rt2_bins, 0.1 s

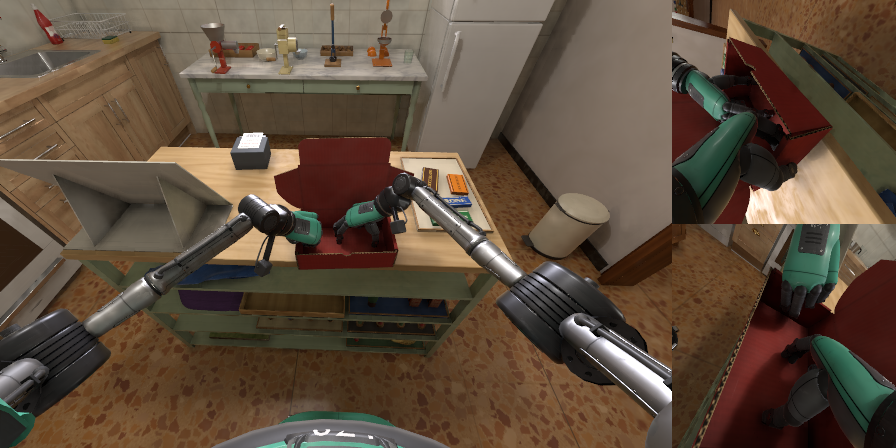R 550 -37 836, 0 1 -100, 15 99 1, 80, tips 16 -1 124, 23 95 126, 6 93 124, -10 41 65, -21 39 59. L 532 110 858, 51 25 -82, -10 97 23, 10, tips 16 -30 124, 26 -55 125, 7 -54 124, -10 -43 56, -22 -42 51. Base. Head 2 45. Camera 96 3 1395, 68 3 -73, 4 -100 0

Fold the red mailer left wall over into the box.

0 128 128 128 128 128 128 50 128 128 128 128 128 128 128 128 128 128 128 128 128 128 128 128 128 128 128 128 128 191 128 131 128 128 123 128 128 124 128 128 129 130 128 130 129 128 128 128 128 128
